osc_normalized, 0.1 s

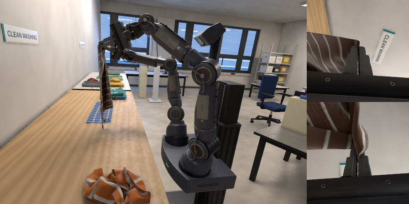R 528 -322 1331, 71 67 20, -28 1 96, 2. L 524 -1 1341, 85 -34 -39, 42 0 91, 2. Base. Camera 455 839 1318, -21 -94 -28, -98 19 7

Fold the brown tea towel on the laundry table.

[0.086, 0.003, 0.000, -0.013, -0.097, 0.020, 1.00, 0.090, 0.003, 0.001, 0.000, 0.000, 0.000, 1.00, 0.000, 0.000, 0.000]
